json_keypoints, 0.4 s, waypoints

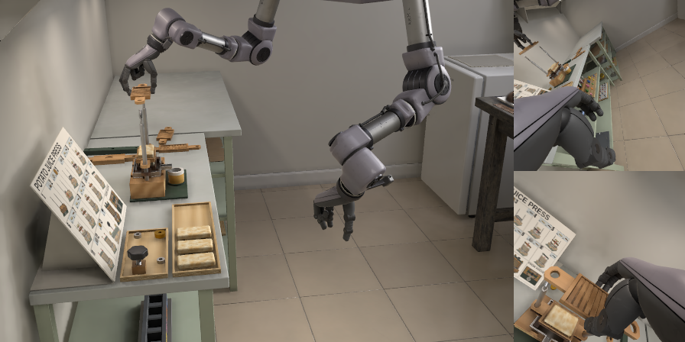R 454 -411 321, -1 0 -100, 87 -50 0, 52, tips 15 13 124, 24 80 125, 5 80 125, -12 43 56, -28 41 51. L 309 300 85, 0 0 -100, 11 99 0, 58, tips 15 -10 124, 24 -83 125, 5 -84 125, -11 -40 66, -27 -37 59. Base. Camera 1228 1205 757, -56 -74 -37, -80 61 -2
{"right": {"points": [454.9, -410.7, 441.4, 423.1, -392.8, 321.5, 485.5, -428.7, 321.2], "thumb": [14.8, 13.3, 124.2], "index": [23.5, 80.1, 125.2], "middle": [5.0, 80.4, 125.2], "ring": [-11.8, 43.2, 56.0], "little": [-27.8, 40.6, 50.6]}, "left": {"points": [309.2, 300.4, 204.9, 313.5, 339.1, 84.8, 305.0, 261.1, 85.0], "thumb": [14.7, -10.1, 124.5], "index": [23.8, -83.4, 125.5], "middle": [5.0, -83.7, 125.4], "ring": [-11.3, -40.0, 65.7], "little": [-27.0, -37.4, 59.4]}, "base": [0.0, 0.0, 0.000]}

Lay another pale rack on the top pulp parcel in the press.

{"right": {"points": [457.8, -405.5, 376.1, 433.5, -390.1, 256.1, 483.5, -418.3, 256.1], "thumb": [18.1, 44.9, 116.8], "index": [22.6, 62.9, 122.3], "middle": [5.0, 64.9, 121.2], "ring": [-11.7, 43.3, 56.1], "little": [-27.7, 40.7, 50.6]}, "left": {"points": [309.2, 300.6, 205.0, 313.6, 339.4, 84.9, 305.0, 261.1, 85.1], "thumb": [14.8, -9.9, 124.5], "index": [23.5, -83.5, 125.5], "middle": [5.0, -84.5, 125.5], "ring": [-11.5, -39.9, 65.3], "little": [-27.3, -37.3, 59.1]}, "base": [-0.1, 0.3, 0.000]}
